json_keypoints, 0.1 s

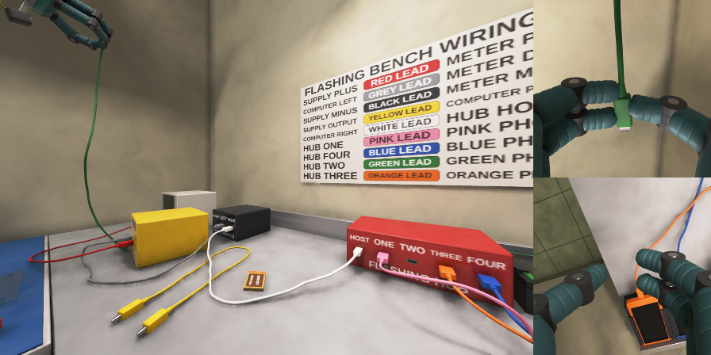R 394 -389 217, -1 0 -100, 32 95 0, 23, tips 0 -20 146, 12 19 147, -12 19 147. L 297 639 520, 95 16 -27, -17 99 0, 6, tips 0 13 129, 12 -10 130, -12 -11 131. Base. Head 36 0. Camera 172 53 189, 81 59 0, 59 -81 0
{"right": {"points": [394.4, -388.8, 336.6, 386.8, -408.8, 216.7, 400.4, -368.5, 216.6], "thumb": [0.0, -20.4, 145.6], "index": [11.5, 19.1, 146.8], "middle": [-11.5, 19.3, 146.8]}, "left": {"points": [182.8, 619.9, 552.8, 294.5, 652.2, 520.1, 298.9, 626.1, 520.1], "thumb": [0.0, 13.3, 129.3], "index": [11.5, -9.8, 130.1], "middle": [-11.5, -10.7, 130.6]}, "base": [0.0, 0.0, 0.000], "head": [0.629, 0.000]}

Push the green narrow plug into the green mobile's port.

{"right": {"points": [394.5, -388.8, 336.7, 387.0, -409.0, 216.7, 400.6, -368.6, 216.6], "thumb": [0.0, -20.4, 145.9], "index": [11.5, 19.3, 146.7], "middle": [-11.5, 19.1, 146.9]}, "left": {"points": [181.8, 620.3, 569.8, 293.9, 654.5, 542.4, 298.1, 635.0, 542.2], "thumb": [0.0, 6.8, 125.4], "index": [11.5, -4.7, 127.6], "middle": [-11.5, -4.7, 127.6]}, "base": [0.0, 0.1, 0.000], "head": [0.627, 0.000]}
